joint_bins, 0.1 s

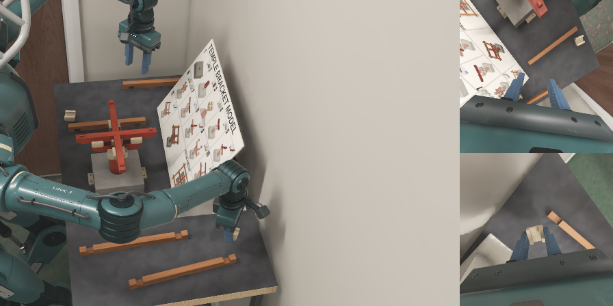R joints 94 34 -108 64 -85 75 62, 605 -280 904, 9 -6 -99, -54 -84 0, 30. L joints 104 49 -89 101 -72 99 95, 438 212 1057, -8 -7 -99, -65 76 0, 47. Torso joints 381. Base. Camera 233 -1152 2200, 24 64 -73, 96 -24 11

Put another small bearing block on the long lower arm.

128 128 128 128 128 128 128 55 124 127 126 112 125 127 125 110 128 128 128 128
